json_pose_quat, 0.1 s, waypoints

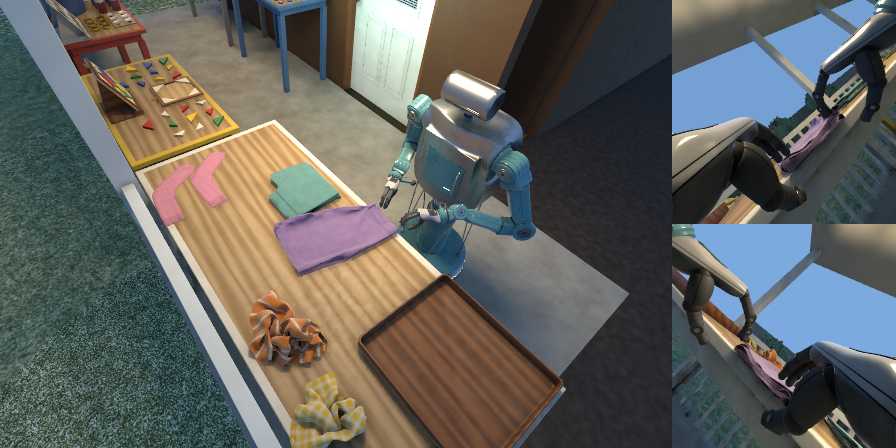R 416 -67 815, 64 31 -70, 64 30 71, 48, tips 15 15 124, 21 78 125, 4 78 125. L 417 73 817, 64 -32 -70, -63 31 -72, 48, tips 15 -15 124, 21 -78 125, 4 -78 126. Base. Camera 1275 623 1970, -41 -49 -77, -80 60 4
{"right": {"position": [0.416, -0.067, 0.815], "rotation": [0.205, 0.494, 0.779, 0.327], "gripper": 0.048, "thumb": [0.015, 0.015, 0.124], "index": [0.021, 0.078, 0.125], "middle": [0.004, 0.078, 0.125]}, "left": {"position": [0.417, 0.073, 0.817], "rotation": [0.205, -0.488, 0.782, -0.331], "gripper": 0.048, "thumb": [0.015, -0.015, 0.124], "index": [0.021, -0.078, 0.125], "middle": [0.004, -0.078, 0.126]}, "base": [0.000, 0.000, 0.000]}

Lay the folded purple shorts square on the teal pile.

{"right": {"position": [0.424, -0.073, 0.818], "rotation": [0.206, 0.493, 0.780, 0.325], "gripper": 0.062, "thumb": [0.015, 0.007, 0.124], "index": [0.021, 0.086, 0.125], "middle": [0.004, 0.086, 0.125]}, "left": {"position": [0.416, 0.073, 0.817], "rotation": [0.205, -0.485, 0.783, -0.330]}}
